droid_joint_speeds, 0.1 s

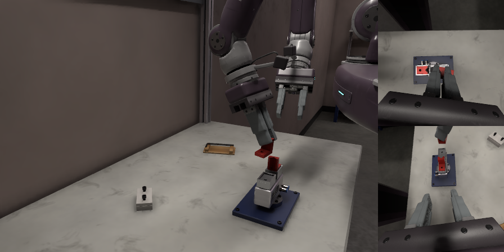R joints 12 0 57 126 85 37 -4, 242 -90 187, 5 61 -79, 100 -7 0, 41. L joints -23 12 59 82 3 56 -3, 282 87 173, -45 15 -88, 39 92 -5, 10. Torso joints 854. Base. Camera 238 702 378, 32 -90 -29, -94 -33 0

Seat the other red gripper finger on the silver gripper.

[0.00, -0.02, 0.01, 0.01, 0.01, 0.00, -0.02, 0.57, 0.01, 0.46, -0.15, -0.04, 0.14, -0.09, 0.39, 1.00, 0.001, 0.000, 0.000, 0.00]
